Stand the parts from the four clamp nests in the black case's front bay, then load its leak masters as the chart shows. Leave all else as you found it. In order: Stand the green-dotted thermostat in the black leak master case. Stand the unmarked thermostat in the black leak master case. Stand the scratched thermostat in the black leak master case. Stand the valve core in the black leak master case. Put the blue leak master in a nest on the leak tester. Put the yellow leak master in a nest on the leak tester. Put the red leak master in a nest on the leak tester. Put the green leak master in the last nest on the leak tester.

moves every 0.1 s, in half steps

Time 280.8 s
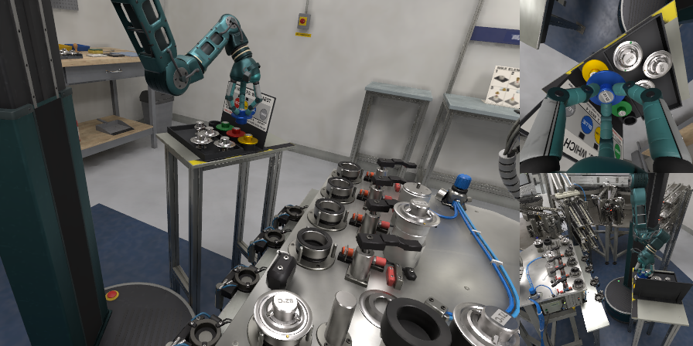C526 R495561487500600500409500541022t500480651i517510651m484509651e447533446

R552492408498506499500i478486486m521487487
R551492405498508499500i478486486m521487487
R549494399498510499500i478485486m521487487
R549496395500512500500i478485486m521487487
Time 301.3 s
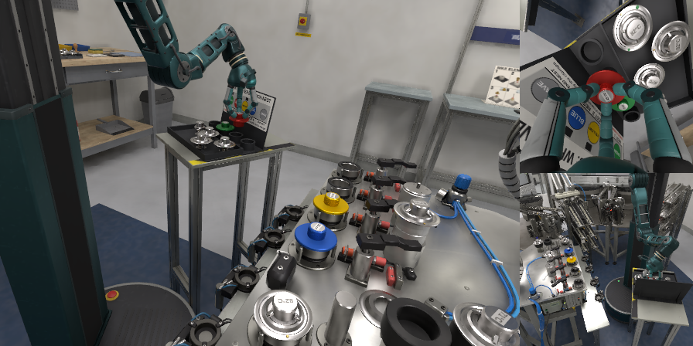C526 R492567500500600501409500541022t500480651i517510651m484509651e447530451

R551478405497520501500
R557480403500520500500
R559486402500520500500
R559488402498518499500
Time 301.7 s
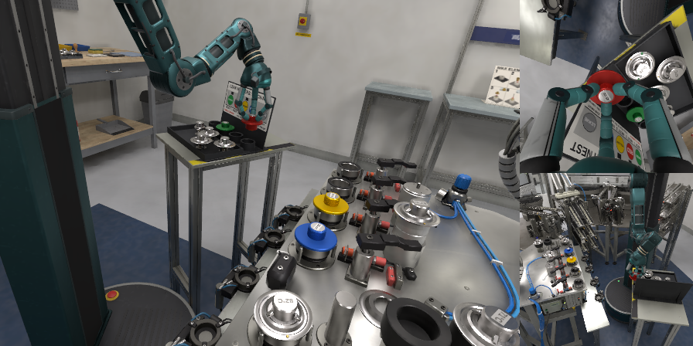C526 R504563480500600501416499554022t500480651i517510651m484509651e451533442

R555490402498518499500
R554488404498518499500
R557488403498518499500
R559488402500520500500
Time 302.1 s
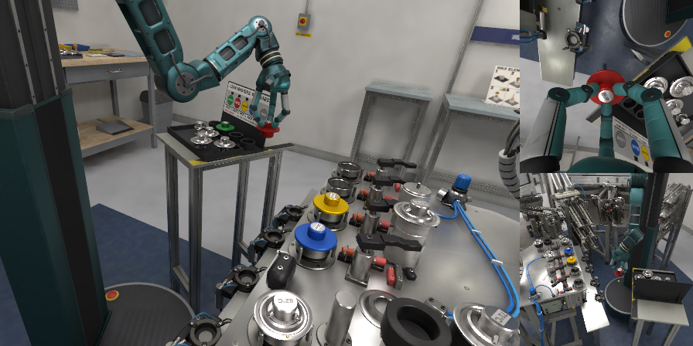C526 R516561459500600500424500565022t500480651i517510651m484509651e456534435

R560488405500520500500
R561488407498518499500
R560488409499518497500
R558490410499518497500
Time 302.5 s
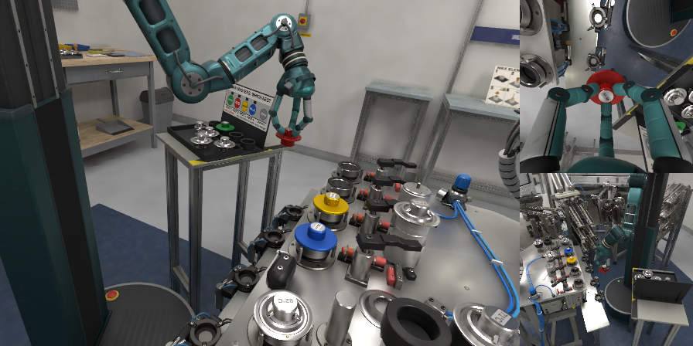C526 R530558438500600501434499575022t500480651i517510651m484509651e464532429

R561494407499520493500
R562496406498520490500
R560496405498518490500
R560494405499518488500
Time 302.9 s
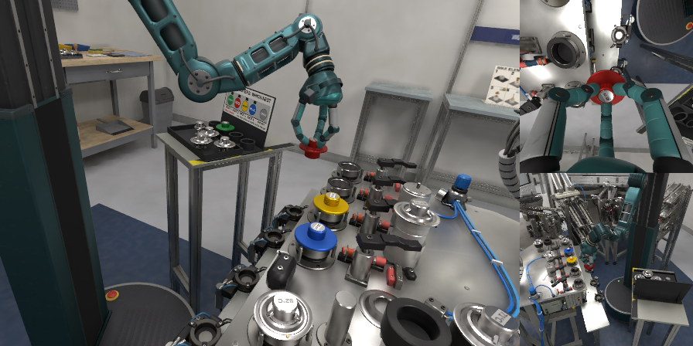C526 R543557418505600500445503584022t500480651i517510651m484509651e472529422

R559494407499520488500
R555498416499520488500
R537516443499512493500
R519534471
